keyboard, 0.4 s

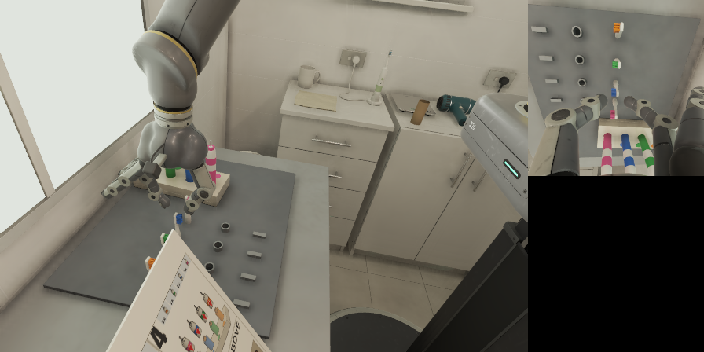R -134 399 451, -5 100 1, -98 -5 18, 27, tips 0 -27 176, 30 122 159, 0 24 178, -30 125 157. Base. Camera 523, 6 58 81, 100 -10 0

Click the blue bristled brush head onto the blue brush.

> f22
